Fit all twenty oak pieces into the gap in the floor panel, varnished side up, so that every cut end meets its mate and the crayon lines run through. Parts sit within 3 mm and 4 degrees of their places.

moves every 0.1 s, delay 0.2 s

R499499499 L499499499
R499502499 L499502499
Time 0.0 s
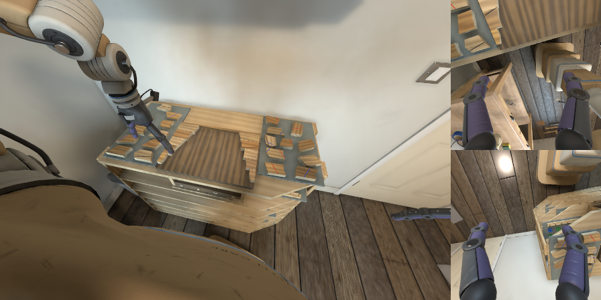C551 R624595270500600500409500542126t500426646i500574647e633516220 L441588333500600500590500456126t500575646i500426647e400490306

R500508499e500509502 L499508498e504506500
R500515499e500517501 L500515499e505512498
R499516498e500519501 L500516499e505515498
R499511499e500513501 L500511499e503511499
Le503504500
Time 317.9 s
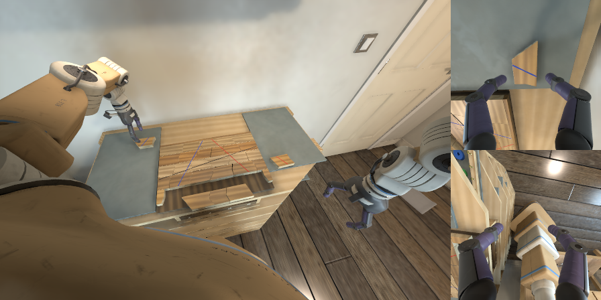C551 R588618291499600500534500406079t500452646i500547647e619525252 L395629382499600499478501598068t500543646i500458646e414544332

L502515495501500500500
L502519495
L502519495501500500500
L502516496
L502512497
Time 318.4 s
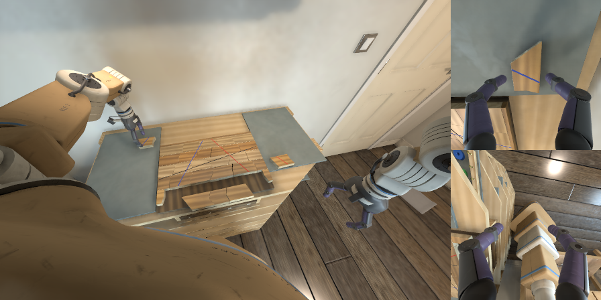C551 R588618291499600500534500406079t500452646i500547647e619525252 L395637381499600500478500598068t500543646i500458646e414548332

L501508497
L500503497
hold
hold
hold
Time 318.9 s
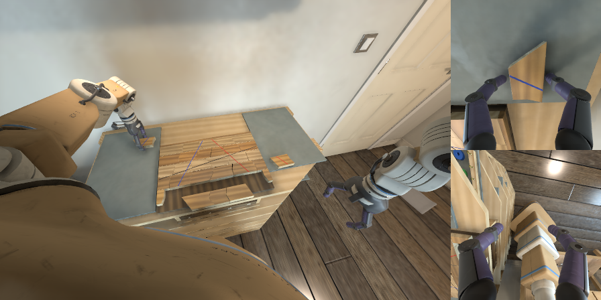C551 R588618291499600500534500406079t500452646i500547647e619525252 L395643380499600500478500598068t500543646i500458646e416553331

hold
Lt500494500i500506500
Lt500488500i500512500
Lt500488500i500512500
Lt500499500i500502500
Lt500493499i500512498
Lt500486497i500522495
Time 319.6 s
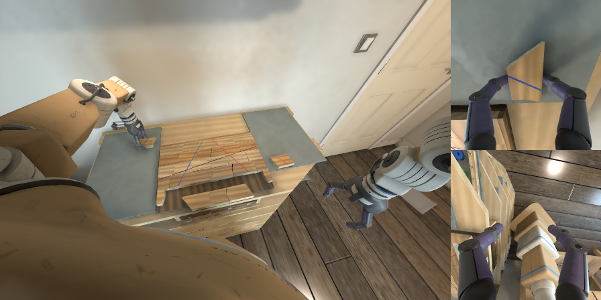C551 R588618291499600500534500406079t500452646i500547647e619525252 L395643381499600500478500598053t500535646i500465646e416553331

Lt500482495i500527493
Li500525493
L501496497t500480495i500527492
L501493497t500481495
L502489496
L507484494500496500500
L514480490500490500500
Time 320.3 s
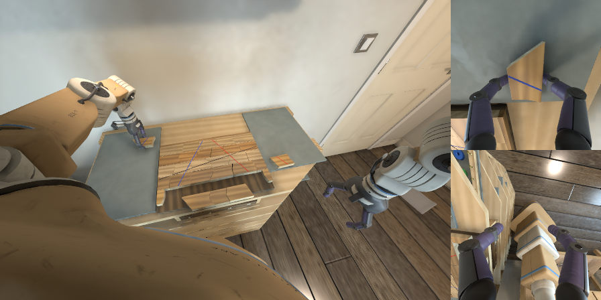C551 R588618291499600500534500406079t500452646i500547647e619525252 L395642381499600500478500598051t500534646i500466646e416552331

L526480484500483500500
L536482480500475500500
L545487477500467500500
L554493473500461499500e491499495
L557496471499459499500e501500500
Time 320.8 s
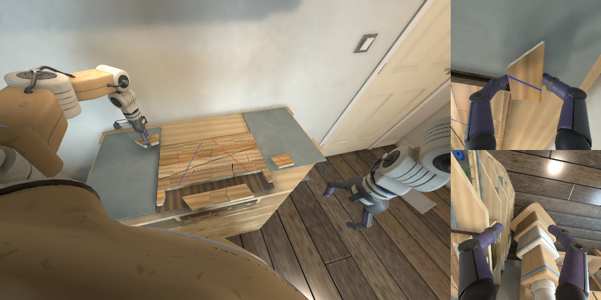C551 R588618291500600500534500406079t500452646i500547647e619525252 L408634375499600501449499586051t500534646i500466646e402544326

L556496472499459499500e510497506
L556497472499459499500e518494512
L557498471499459499500e523493513
L558496471499458499500e531492516
L558495471499458499500e535491516
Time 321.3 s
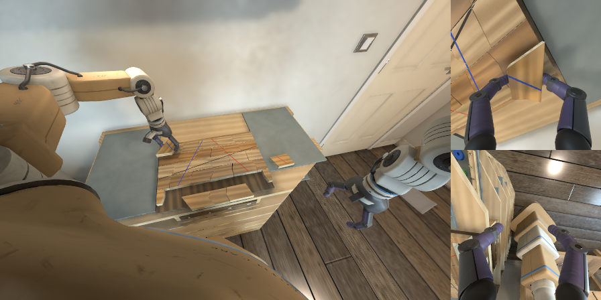C551 R588617291499600500534500406079t500452646i500547647e619524252 L438631362498600501404498527051t500534646i500466646e401541327

L557495471499458499500e540492516
L554496472499459499500e543494514
L555495472499459499500e548493512
L555496472499459499500e549496508
L550496476500462499500
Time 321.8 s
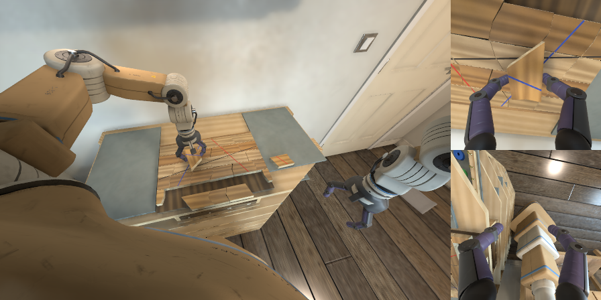C551 R588618291499600500534500406079t500452646i500547647e618525252 L469630348499600500413499451051t500534646i500466646e420538335

L542496481500468500500
L530497486500477500500e530500499
L518497491500486499500e521493500
L508497496500493499500
L502498498
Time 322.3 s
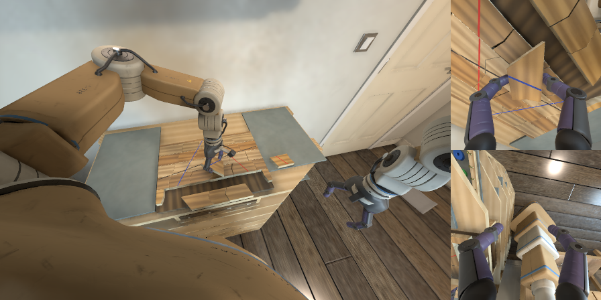C551 R588617291499600500534500406079t500452646i500547647e618524252 L490628338499600500453499412051t500534646i500466646e442537337

hold
hold
hold
B500498506
B499495518
B498491531
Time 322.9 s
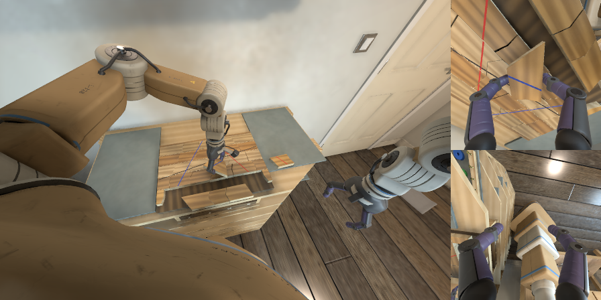C551 R588618291499600500534500406079t500452646i500547647e618525252 L492629338500600500456500410051t500534646i500466646e444536337

B497487542
B497484552
B497481561
B497479569
B496478574
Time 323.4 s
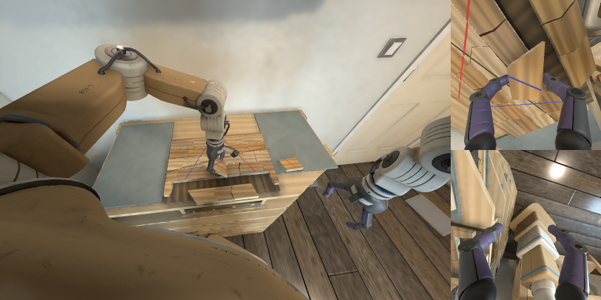C551 R588618291499600500534500406079t500452646i500547647e618525252 L492629338500600500456500410051t500534646i500466646e444536337

B496477576
B496476577
B497477573
B497479570
B497481564
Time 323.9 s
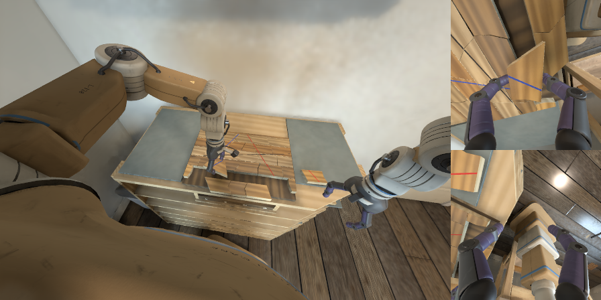C551 R588618291499600500534500406079t500452646i500547647e618525252 L492629338500600500456500410051t500534646i500466646e444536337

B497483555
B497486546
B498489535
B499493522
B499497510
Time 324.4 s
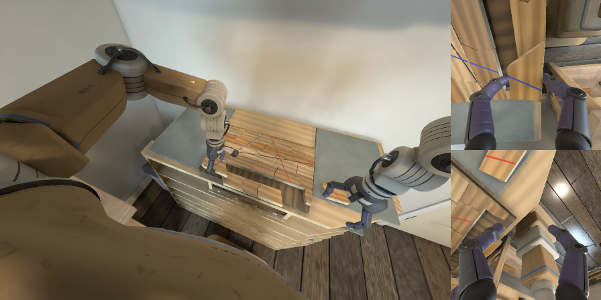C551 R588618291499600500534500406079t500452646i500547647e618525253 L492629338500600500456500410051t500534646i500466646e443536335

hold
hold
hold
hold
L497501498
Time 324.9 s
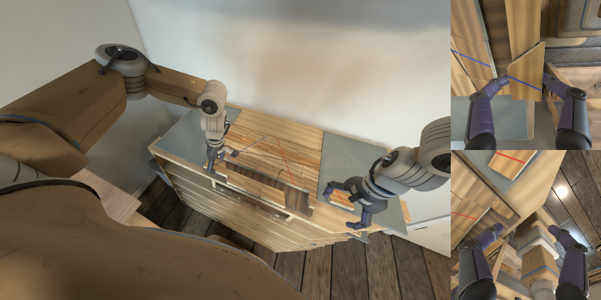C551 R588618291499600500534500406079t500452646i500547647e618525252 L492629338500600500456500410051t500534646i500466646e444536337

L495503497500499500500
L496503498
hold
L500500500
L500499499
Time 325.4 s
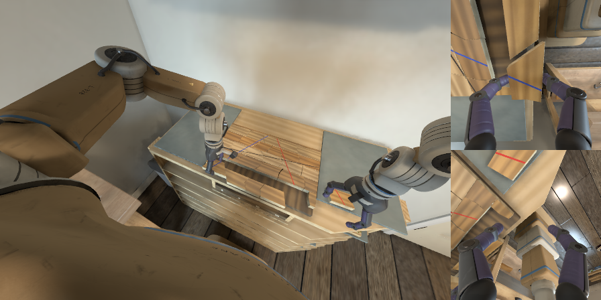C551 R588618291499600500534500406079t500452646i500547647e618525252 L491631337500600499457499410051t500534646i500466646e443537337

hold
hold
L499502500
L500507500
L500511500501501500500
L499514500
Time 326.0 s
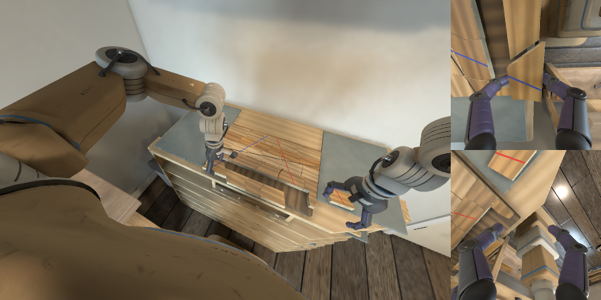C551 R588618291499600500534500406079t500452646i500547647e618525252 L491631338500600499457499410051t500534646i500466646e443538337

L499514500
L498513500
L499509499
L501506498
L501503498
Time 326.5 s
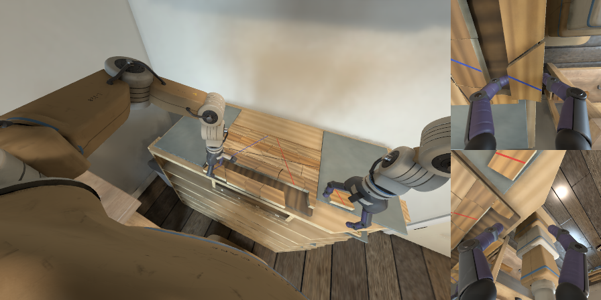C551 R588618291499600500534500406079t500452646i500547647e618525252 L491639338500600500456500410051t500534646i500466646e444543336

L501501498
hold
hold
hold
R505501502500504500500t500505500i500496499 Lt500491498i500515497
